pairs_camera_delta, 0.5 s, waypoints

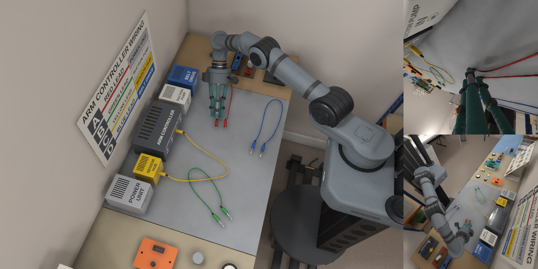R 65 -88 1354, -3 94 34, 5 -33 94, 26. Camera 1963, -1 -51 -86

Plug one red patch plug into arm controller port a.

position x=+0 y=+21 z=+10 rotation rx=-0.7 ry=+0.1 rz=-0.1 grip=-18
